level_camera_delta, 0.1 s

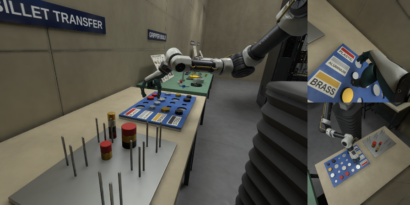R -6 240 772, 0 100 1, -95 0 33, 62, tips 15 8 125, 24 85 126, 6 85 126, -10 40 66, -21 39 60. Base. Camera 339, 1 34 94, 100 -3 0

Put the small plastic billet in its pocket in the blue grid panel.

R485493458499479500500t500500500i500501500m499500500l500500500 B500500500
